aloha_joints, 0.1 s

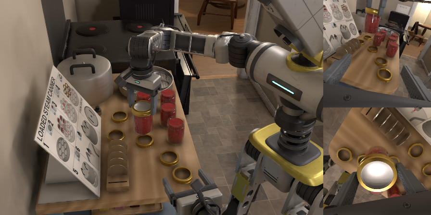R joints 78 64 -60 113 -88 109 21, 391 -292 243, 0 0 -100, 46 -89 0, 70. L joints 63 36 -81 85 -28 55 -94, 423 -22 177, -25 -95 -17, -97 26 0, 94. Torso joints 485. Base. Camera 840 491 891, -45 -67 -59, -83 55 1
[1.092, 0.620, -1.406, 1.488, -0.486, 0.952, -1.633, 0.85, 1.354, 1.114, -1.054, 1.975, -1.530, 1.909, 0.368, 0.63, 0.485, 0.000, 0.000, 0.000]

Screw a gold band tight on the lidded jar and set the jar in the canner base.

[1.107, 0.504, -1.428, 1.467, -0.517, 0.861, -1.591, 0.85, 1.414, 1.127, -1.120, 1.973, -1.507, 1.883, -0.133, 0.53, 0.483, 0.000, 0.000, 0.000]
